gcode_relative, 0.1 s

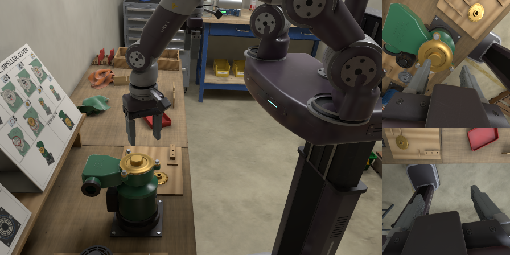R 257 -374 391, 0 0 -100, 0 -100 0, 94. L 460 -13 272, -1 0 -100, -96 -27 1, 60. Base. Camera 531 716 732, -23 -83 -50, -97 23 6

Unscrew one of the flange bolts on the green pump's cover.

T2 G91 G1 X4.9 Y5.9 Z-3.8 A-0.2 B-0.1 C-7.9 S60.0
